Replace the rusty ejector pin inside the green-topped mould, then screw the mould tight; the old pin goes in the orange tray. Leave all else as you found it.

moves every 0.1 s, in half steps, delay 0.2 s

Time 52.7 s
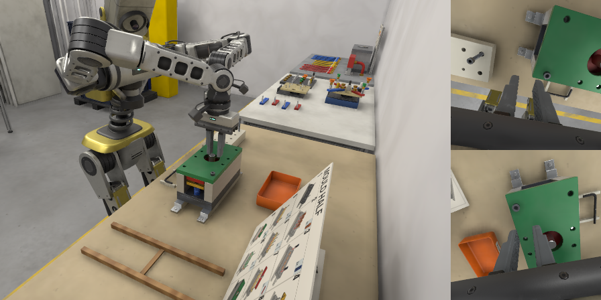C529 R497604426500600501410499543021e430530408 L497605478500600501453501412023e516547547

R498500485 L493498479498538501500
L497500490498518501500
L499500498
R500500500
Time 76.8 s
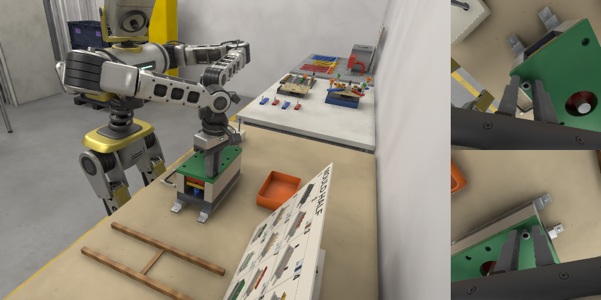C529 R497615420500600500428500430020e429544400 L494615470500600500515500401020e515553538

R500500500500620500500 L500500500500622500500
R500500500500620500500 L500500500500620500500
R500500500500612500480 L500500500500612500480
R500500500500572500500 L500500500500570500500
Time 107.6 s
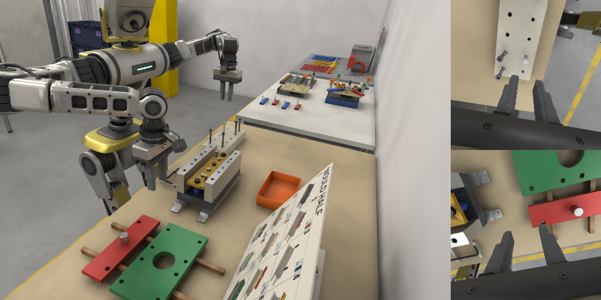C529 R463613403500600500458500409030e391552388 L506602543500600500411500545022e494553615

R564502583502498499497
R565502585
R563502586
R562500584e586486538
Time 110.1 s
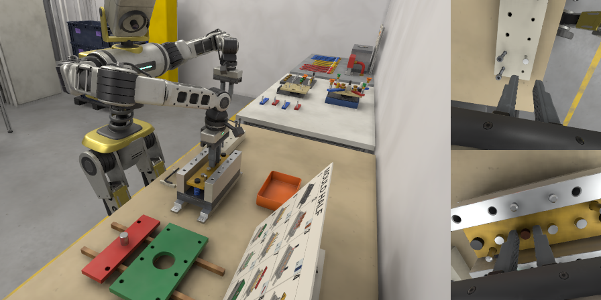C529 R497626449500600500458500409021e441552407 L506602543500600500411500545022e494553615

R500500500500500500485
hold
hold
hold
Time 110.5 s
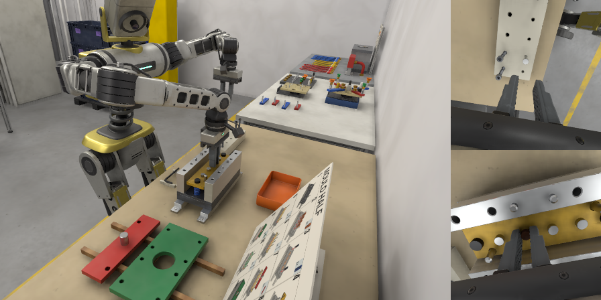C529 R497626449500600500458500409013e441552407 L506602543500600500411500545022e494553615

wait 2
R500488500 L500502500
R500472500 L500506500
R500456500 L500512500
R500446500 L500516500
R500432500 L500522500501500502500
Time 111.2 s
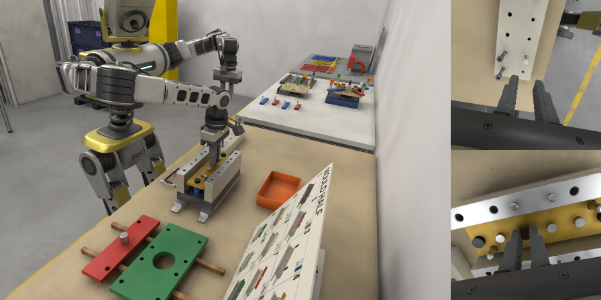C529 R497623449500600500458500409012e441551407 L506603543500600500411500545022e494553615

R500422500 L500528500
R500418500 L500532500
R502418499 L500534500
R519426496e504464519 L500536500
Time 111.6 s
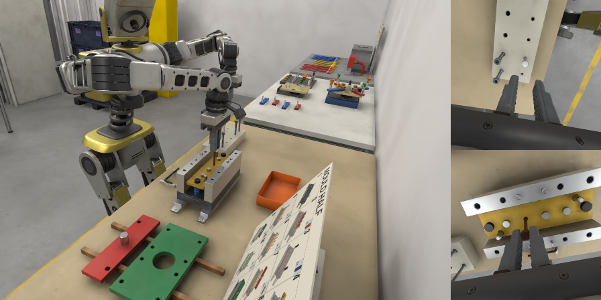C529 R497609449500600500459500409012e439545407 L506607543499600500411499545022e494554614

R541440495 L500536500
R572470489 L500536500501500502500
R595500485 L500534500e504496495
R604524484 L502532499e504498495
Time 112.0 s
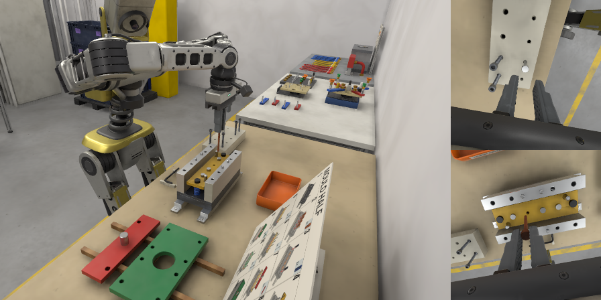C529 R501593449500600500458500409012e440538411 L506615543499600500411499545022e495556614

R599534484498498497500 L502530499e503506498
R593542486493480483500 L500528500e503512501
R589548486488458468500 L500524500e503512498
R587550487489438453500 L500520500
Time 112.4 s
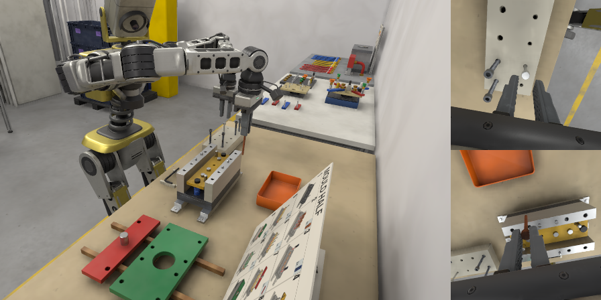C529 R522596446500600501459500409012e453544425 L506622543498600501411498545022e496556613

R586554490493426444500 L500518500
R582554494499426443500 L500516500
R575552498505432449500 L500516500
R556540500508448461500 L500512500
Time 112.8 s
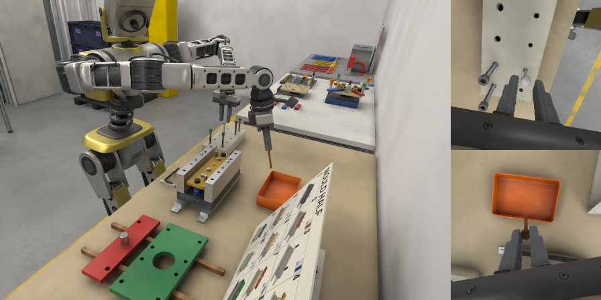C529 R541607444530595501499501400012e455551424 L506627543498600501411498545022e496558613

R534526499506468474500 L500508500
R516512500504484486500
R507506500 L500500500500500500477
L500500500
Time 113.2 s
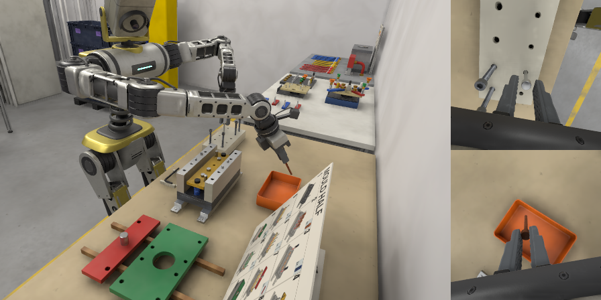C529 R553615444552583521537500407012e454564420 L506630543498600501411498545022e497558613

hold
hold
hold
hold
R503510501
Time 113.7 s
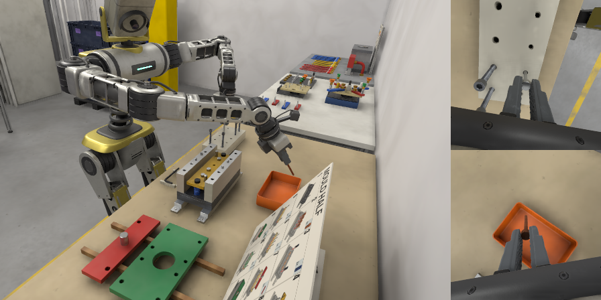C529 R554616444553582523539500408012e454566420 L506630543498600501411498545012e497558613

R508524502
R515542505
R517554506499500498500
R514556504
R507550500
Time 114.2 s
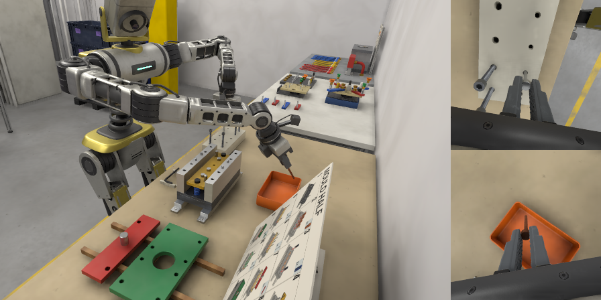C529 R555621444552582523539500408012e455568423 L506630543498600501411498545012e497558613

R499542498
R490540494
R482536492
R476534491
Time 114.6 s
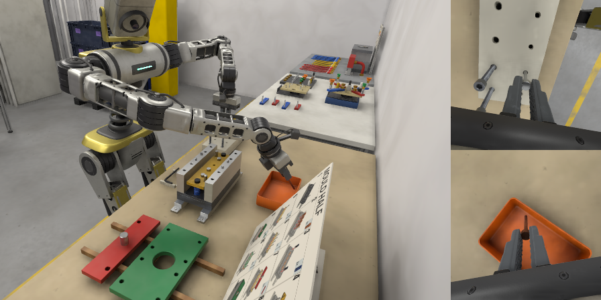C529 R557632445553582523539500408012e457575427 L506630543498600501411498545012e497558613

R476534491
R479536491
R485532495
R491524496
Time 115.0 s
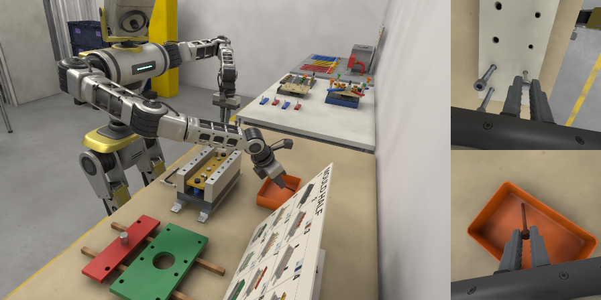C529 R553639443554581522539499408013e453578422 L506630543498600501411498545012e497558613

R495514499
R497508499499498503515
R500502500500500500508
R500500500500500500500
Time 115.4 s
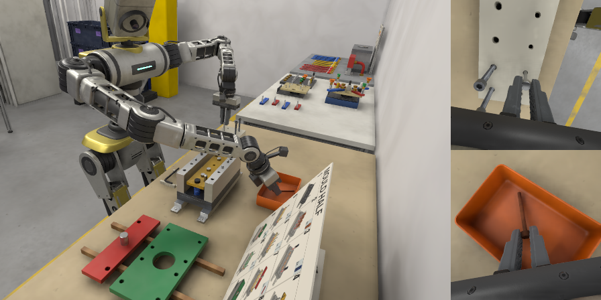C529 R551644442553581522539500408012e452581421 L506630543498600501411498545012e497558613

hold
hold
hold
R495488499 L500488500
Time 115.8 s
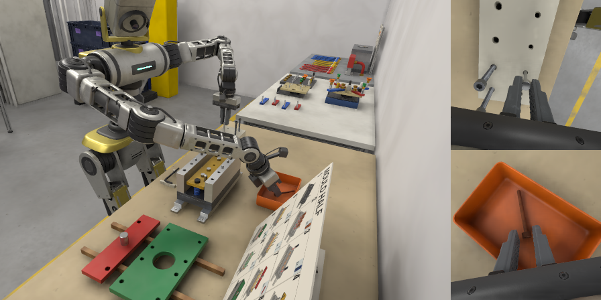C529 R550645442553582523540500408020e452581421 L506630543498600501411498545012e497558613

R489474497 L500476500
R482464492 L500460500
R470458492 L499448498
R448456490 L498434489
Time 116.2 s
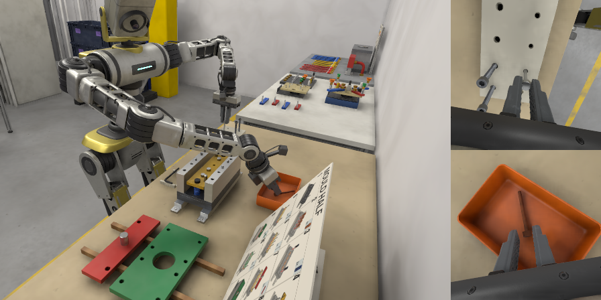C529 R549642441553582523540500408020e451579419 L506627543498600501411498545012e497558613

R428456491 L498424480
R412454491e429454432 L498416473
R405454492e423452438 L498412464499500498500e518452467
R401452492 L496420445
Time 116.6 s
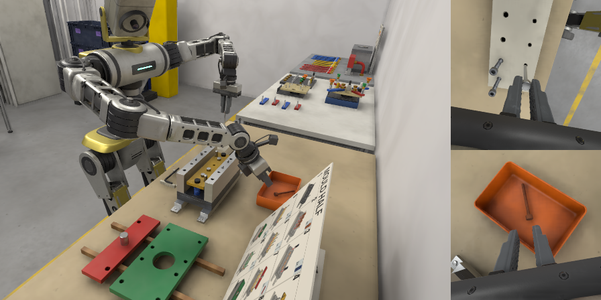C529 R539633439553582522540499408020e442571407 L506614541498600501411498545012e497555612

R401452492 L493436428499500498500
R402454490 L493460412
R402454490 L493478403
R400458483 L492492398
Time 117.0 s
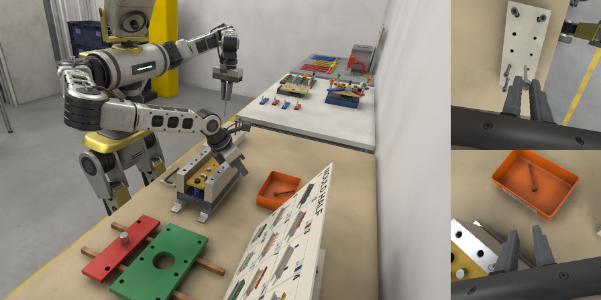C529 R518622437554582522539499408020e425562395 L505597530499600500411499545012e502543602

R400462474499500503505 L490498398
R403474459498510508500 L491500397e516472396
R406488445497520515500 L492502398
R411502429495530524500e427490501 L492500398
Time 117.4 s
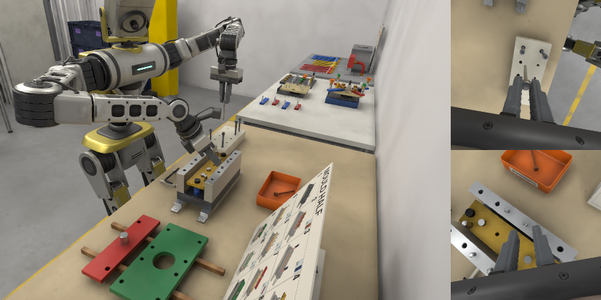C529 R497613433553582522539499408026e404559389 L503594509500600501411499545012e510535580

R418514418494538529500 L492500398
R424522412495540531500 L492502398
R427526408496540530503 L492502398
R428528407499538531500 L492500398
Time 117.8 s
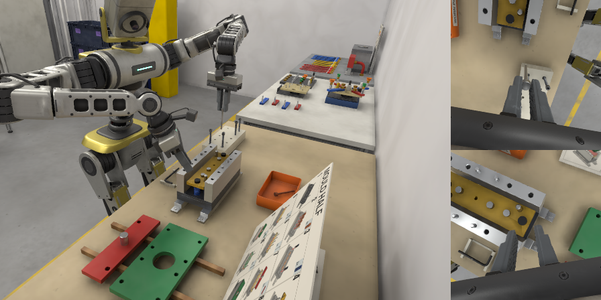C529 R478613419544589509519500402025e387558388 L502594487499600501411499545012e511532557

R428528410501538530500 L493502400
R429526412505538529500 L496510412
R430526414505538529504 L498520428
R434524421506536527500 L499530443
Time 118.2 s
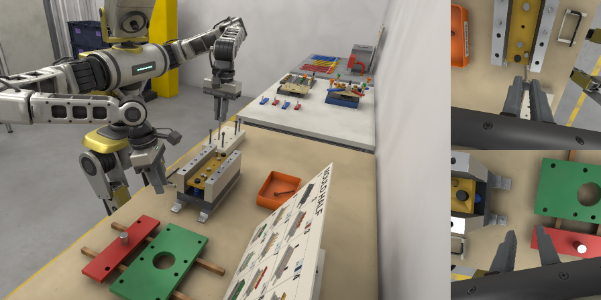C529 R463618399525597498491500400028e378560389 L500594465499600501411499545012e508533536

R440520431506532522500e490500503 L499538454
R457514449505524516500e494498501 L500532468
R475508468503516510500e503494501 L501524481
R488504486501508506500e502498499 L500512493
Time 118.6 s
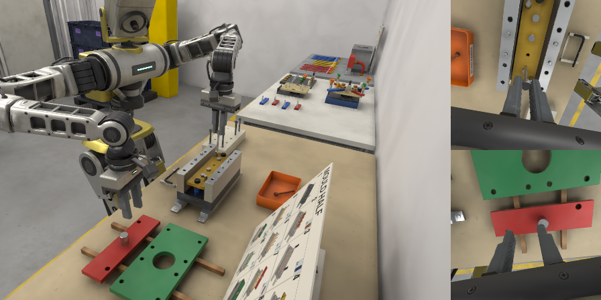C529 R449623382505600499465501406032e374561390 L499600451499600500411499545012e504538523

L501504497
hold
hold
L498500501
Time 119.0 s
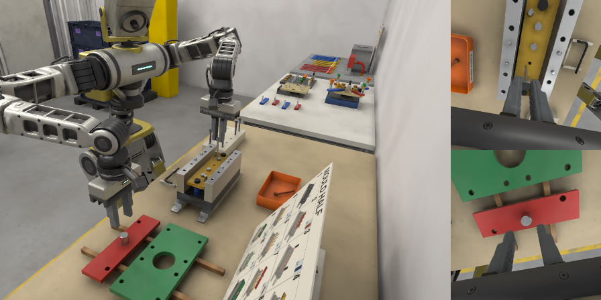C529 R445624378500600500458500409032e374561390 L499603449500600500411500545012e503540520

L497504502
L497506502
L495510503
L495510503
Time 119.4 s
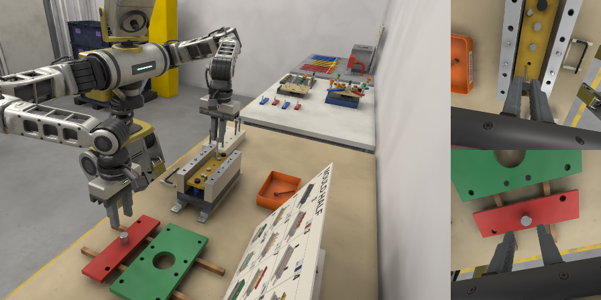C529 R445624378500600500458500409032e374561390 L499604449500600500411500545012e503540520

L493510504
L493508504
L496510500
L499512498
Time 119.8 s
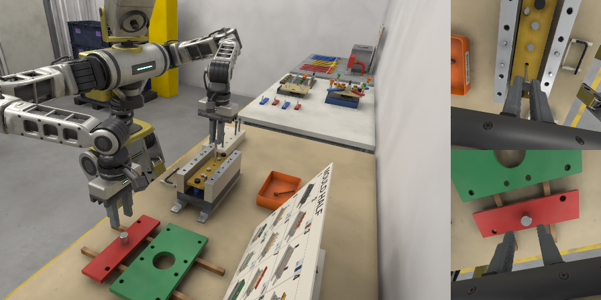C529 R445624378500600500458500409032e374561389 L497606449500600500411500545012e504541521

L500512500
L500510500
L500512500
L500512500
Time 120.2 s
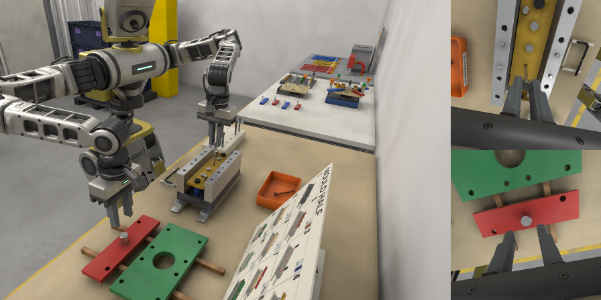C529 R445624378500600500458500409032e374561389 L497608449500600500411500545012e504542520

L500512500
L500510500
L500510500
L500512500
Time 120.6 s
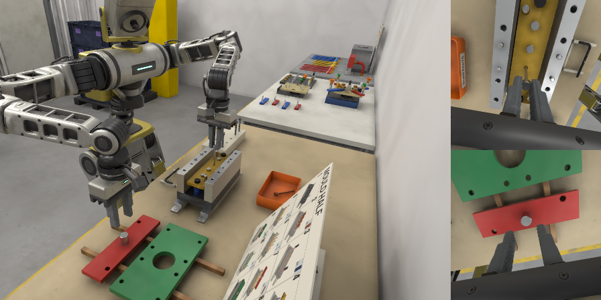C529 R445624378500600500458500409032e374561389 L497611449500600500411500545012e504543520

L498512501
L498512501
L500512500
L500512500
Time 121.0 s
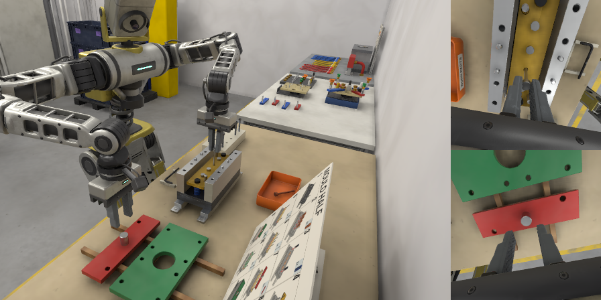C529 R445624378500600500458500409032e374561389 L497613449500600500411500545012e504544520

L500510500
L500510500
L500512500
L500512500
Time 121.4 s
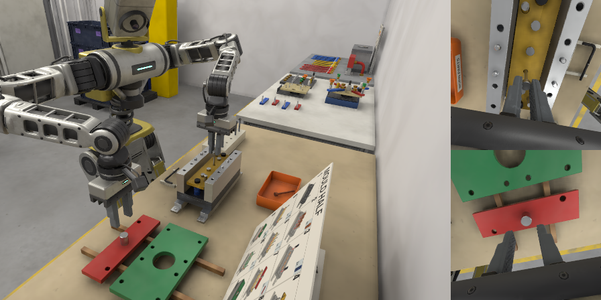C529 R445624378500600500458500409032e374561389 L497616449500600500411500545012e505545520

L500512500
L500512500
L500510500
L500510500
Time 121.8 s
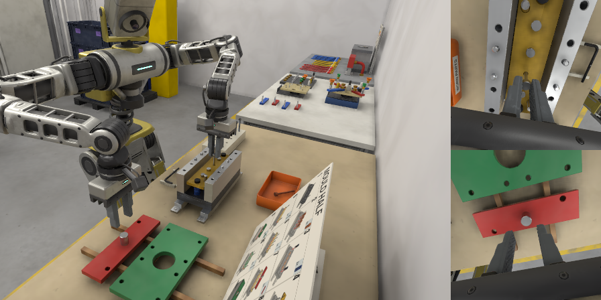C529 R445624378500600500458500409032e374561389 L497618449500600500411500545012e505546519

L500512500
L500512500
L500512500
L500512500
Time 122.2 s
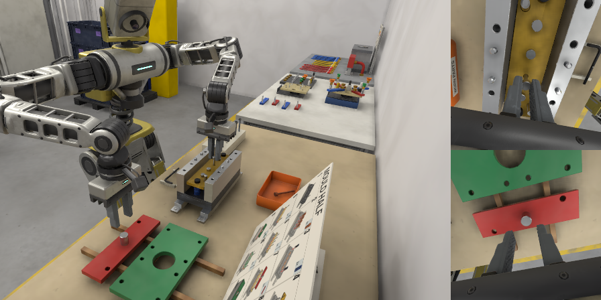C529 R445624378500600500458500409032e374561389 L497621449500600500411500545012e505548519

L500510500
L500510500
L500512500
L500512500
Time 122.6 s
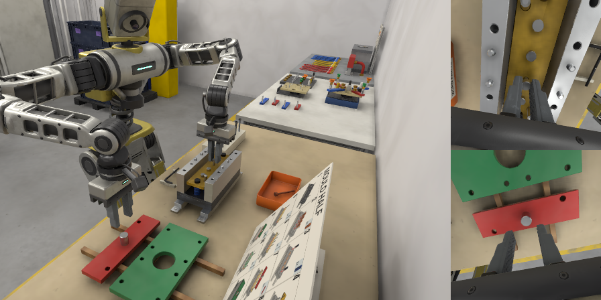C529 R445624378500600500458500409032e374561389 L497623449500600500411500545012e505549519

L500512500
L500510500
hold
hold
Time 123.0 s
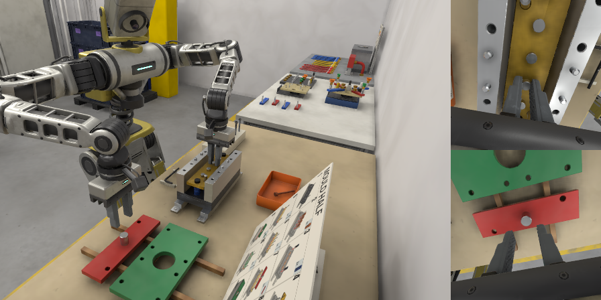C529 R445624378500600500458500409032e374561389 L497626449500600500411500545012e505550518

L500500500502500499514
L500500500502500499510
hold
hold
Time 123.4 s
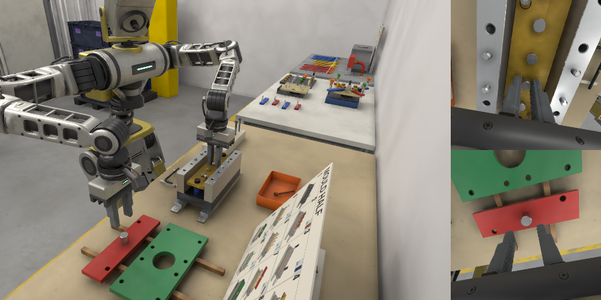C529 R445624378500600500458500409032e374561389 L497626449500600501411500545024e505551518

hold
L500492500
R499502498 L500482500
R500506500 L500464504
R500510500 L503446512
R500512500 L508442534
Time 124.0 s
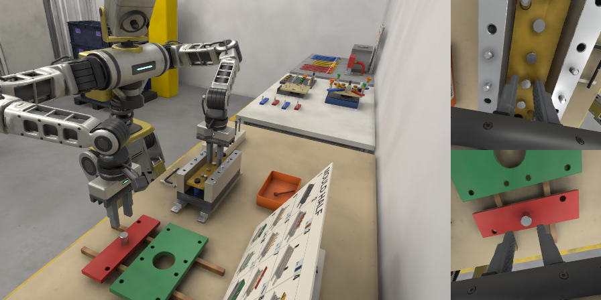C529 R445624378500600500458500409032e374561389 L497624449500600501411500545022e505550518

R500514500 L516452564
R500518500 L521458585
R500522500 L522460594
R500524500 L521464596500500500500
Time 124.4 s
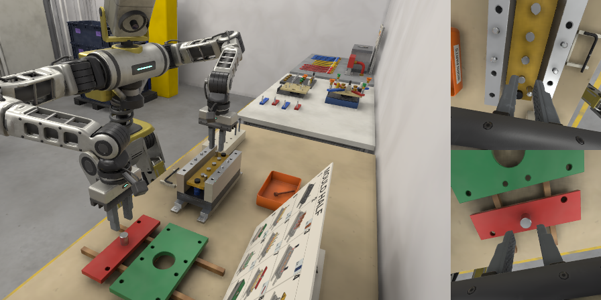C529 R445627378500600500458500409032e375561389 L499613457500600501411500545022e508542527

R500524500 L524466597
R498524501 L525472599
R500520500 L526480601
R500518500 L527490602
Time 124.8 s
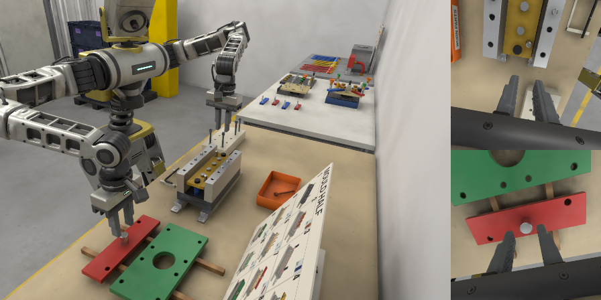C529 R445632378500600500458500409032e376562389 L503605477501600500411501545022e513536548

R500518500 L527498602e494504605
R500516500 L527502602e488510604
R500516500 L527502602e483518602
R500516500 L527504602e475524602
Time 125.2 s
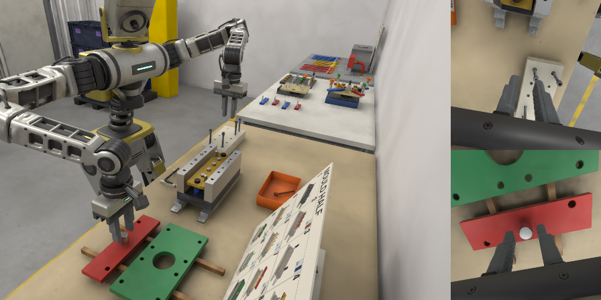C529 R445636378500600500458500409032e376563389 L509602499500600500410501545022e513536571

R500516500 L527504602
R500514500 L525502596
R500512500 L523502588
R500510500 L519502570
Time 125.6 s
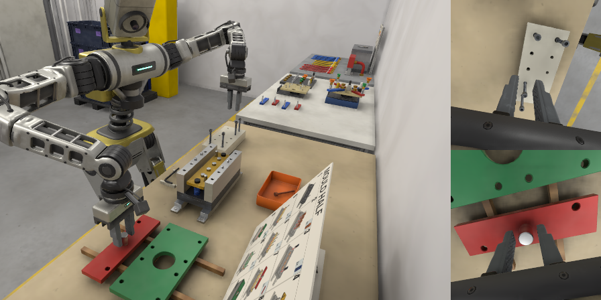C529 R445640378500600500458500409032e377564389 L514603521500600500411500545022e507541593

R500506500 L512502544
L506500522
R499502498 L503500510
hold
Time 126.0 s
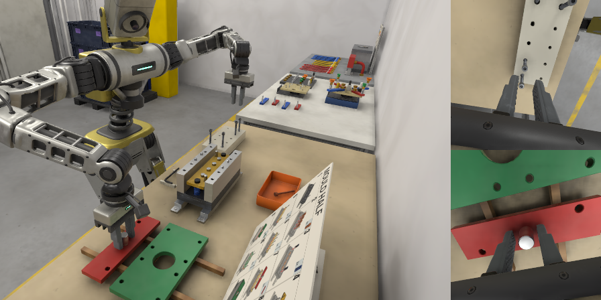C529 R445642378500600500458500409032e378564389 L517603536500600500411500545022e500548607

hold
R500500500500500500475
hold
hold
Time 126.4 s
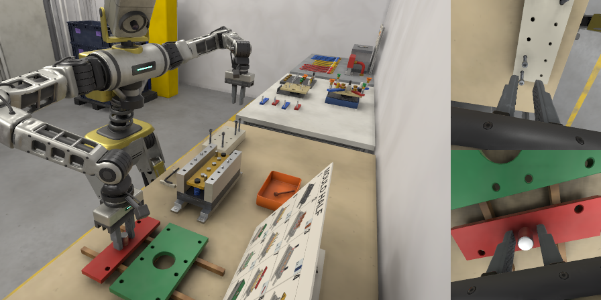C529 R445642378500600500458500409032e378564389 L518603538500600500411500545022e500549608

hold
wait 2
R500488500
R500476500
R504454502
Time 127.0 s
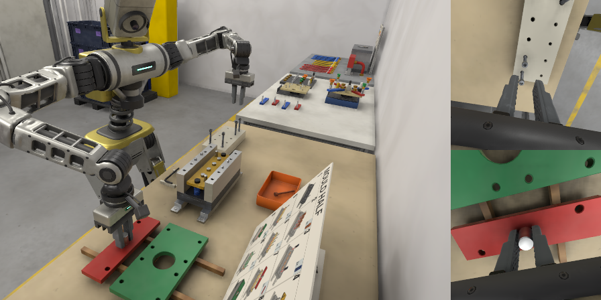C529 R445642378500600500458500409019e378564389 L518603538500600500411500545022e500548607

R506436506 L501500502
R508416509
R509402511
R514398517e503476501
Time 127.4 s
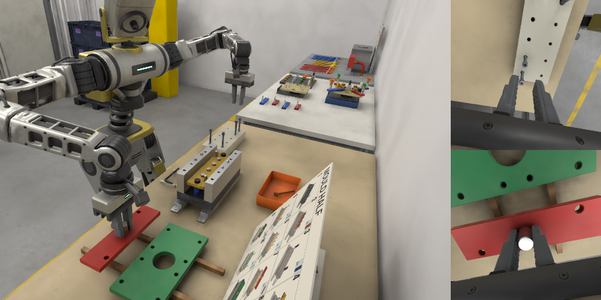C529 R446632378500600500458500409019e376563389 L518603538500600500411500545022e500548607

R520404527e515472498
R536426546e532472495
R551452565
R560478576
